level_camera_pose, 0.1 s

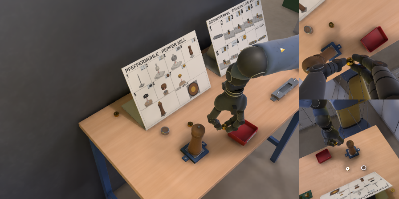R 272 883 683, 0 100 -1, 100 0 5, 11, tips 0 -18 176, 15 17 177, -15 15 177. Base. Camera 1034, -1 73 68, 100 1 0
R568721421500600499600500505011t500500500i500500500m500500500 B500500500

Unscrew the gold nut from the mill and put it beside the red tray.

R571727421500600500595500468000t500520491i500480492m500487496
